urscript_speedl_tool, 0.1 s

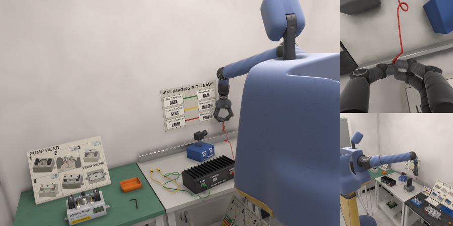R 306 684 1954, -4 98 17, -100 -4 -2, 0, tips 0 -7 159, 15 6 160, -15 6 160. Base. Camera 860, -3 29 96, 99 11 0

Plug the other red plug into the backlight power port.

speedl(in_tool([0.000, 0.000, 0.000, 0.00, 0.00, 0.00]), a=5)
rq_move(255)
set_thumb([0.000, 0.000, 0.000])
set_index([0.000, 0.000, 0.000])
set_middle([0.000, 0.000, 0.000])
set_base([0.000, 0.000, 0.00])
